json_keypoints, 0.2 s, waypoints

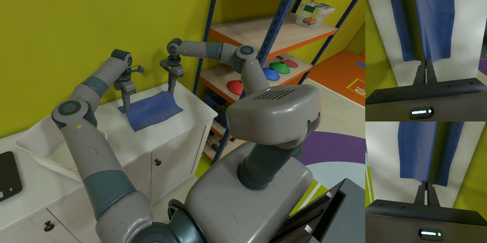R 725 -314 87, 0 0 -100, 100 2 0, 8. L 722 -28 87, 1 -1 -100, -100 -2 -1, 5. Camera 22 284 739, 49 -52 -70, -63 -77 13
{"right": {"points": [724.7, -313.3, 207.5, 711.4, -313.7, 87.4, 739.1, -313.3, 87.5]}, "left": {"points": [721.1, -26.6, 207.2, 709.5, -28.0, 87.2, 734.0, -27.5, 87.3]}}

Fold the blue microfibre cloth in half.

{"right": {"points": [735.3, -313.1, 261.2, 722.7, -313.8, 141.2, 748.5, -313.4, 141.3]}, "left": {"points": [731.8, -27.5, 261.2, 721.4, -27.7, 141.3, 741.4, -27.3, 141.2]}}
